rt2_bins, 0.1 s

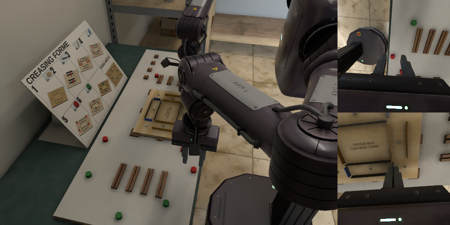R 408 -65 58, 0 0 -100, -1 -100 0, 1. L 334 278 137, 0 0 -100, 100 0 0, 32. Base. Camera 295 738 733, 16 -72 -68, -98 -22 0

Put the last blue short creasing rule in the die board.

0 128 129 127 128 128 128 254 128 128 128 128 128 128 180 128 128 128
